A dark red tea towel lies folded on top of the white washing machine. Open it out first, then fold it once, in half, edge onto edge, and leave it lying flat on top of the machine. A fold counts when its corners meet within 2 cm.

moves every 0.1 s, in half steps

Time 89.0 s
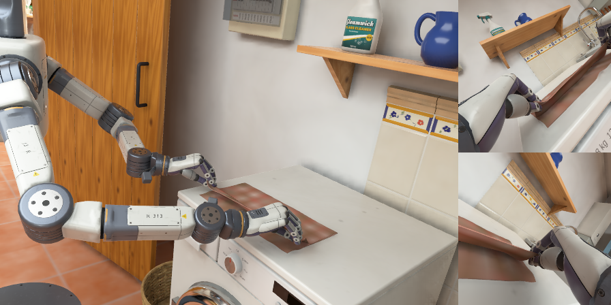C520 R552622451574565518563424516000t512543625i523551626m504552628r488547622l472549610e422604417 L500622513576565508436576493000t516457626i521448626m504454626r488455621l472451609e410601582

R492522492 L491522494
R493520494 L493518496
R497510497 L497512497
hold
R500502500 L498502499
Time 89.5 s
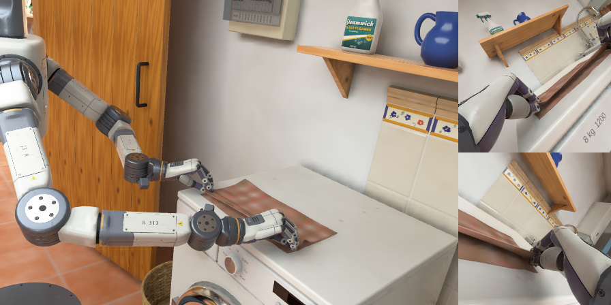C520 R550626450574564519562423515000t512543625i523551626m504552628r488547622l472549610e420607419 L499626512576565508436576493000t515457625i521449626m504454626r488455621l472451609e408603580

hold
hold
hold
R500498500 Lm501504498
R500496500t504515495i498492497m500493496r500501500l500502500 L500498500t501487495i499508497m501501498r500497500l500498500
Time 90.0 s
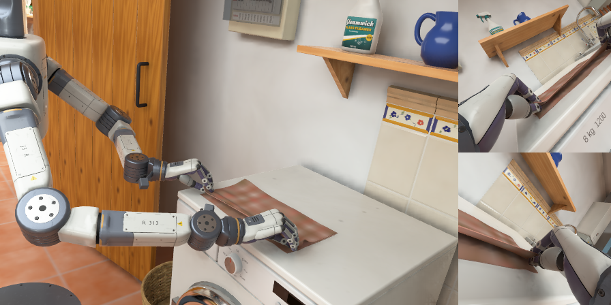C520 R550626450574564519562423515000t512543625i523551626m504552628r488547622l472549610e420607419 L499626512576565508436576493000t516457625i521449626m504454626r488455621l472451609e408603580

R501496498t503501498i498502499m500502497r500508500l499508500 L500496500t500500498i500498499m500492499r499490501l499492500
R501496498t503499499i498501500m500500498r500505500l500505500 L500494500t500503499i500497500m500492500r500492500l500494500
R500494500t503489499i499514501m501510498r500513500l500514500 L499494502t500511499i499490499m500486500r500489500l500489500
Rt504488499i499516500m501511499r500508500l501510500 Lt500512499i499488499m500487500r500491500l500492500
R496496499t504489498i500517499r500508500l501507499 L496496499t500509499i499491499m500493500r500492500l500493500
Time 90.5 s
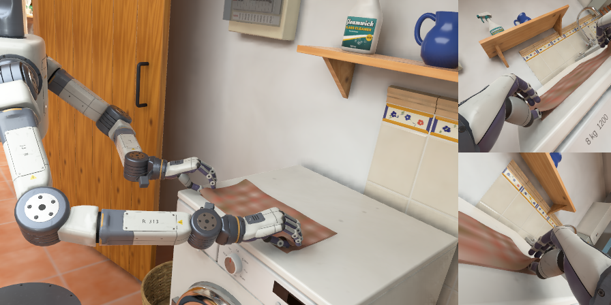C520 R550625450574564519562423515014t515533624i521562626m504562625r488560622l472563610e420606418 L499625512576565508436576493015t515468624i521438625m504438625r488441621l472439609e408603581

R490498497t501496500i500504499m500503500l500503500 L490498497t500503500i500497500l501496500
R483498495i500498499l500501500 L482498497t500500501r500498500
R477498494t499501501i500495500m500498500 L476496498t500499501m500501500
R473496493m500499500 L472496497i500501500
R471496492t499502500i501500500r500496500l500496500 L470496496
